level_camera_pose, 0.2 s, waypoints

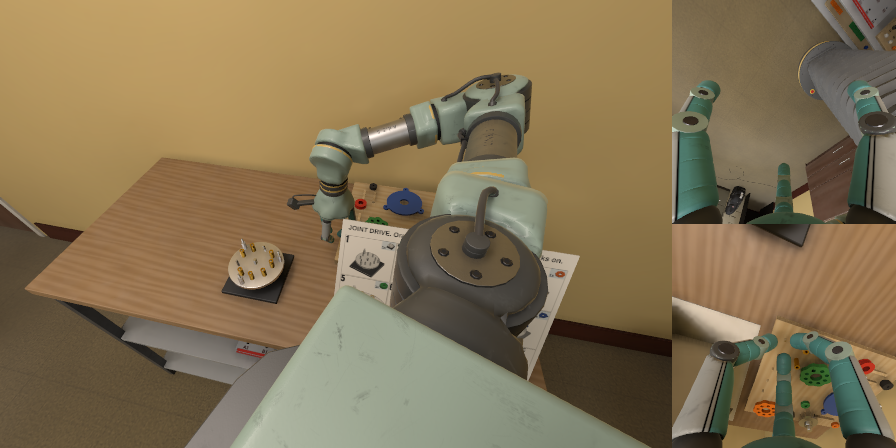R -5 553 465, 0 100 0, 37 0 93, 18, tips 0 -17 146, 15 8 147, -15 8 147. L -427 244 -158, 0 100 0, 53 0 85, 142, tips 0 82 147, 71 -41 147, -71 -41 147. Base. Head -58 48. Camera 673, 0 74 67, 100 0 0
R499638366500600500537500593018t500500500i500500500m500500500 L393561211500600500553500585142t500500500i500500500m500500500 B500500500 E500500

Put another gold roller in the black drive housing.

R514640373500600500537500593018
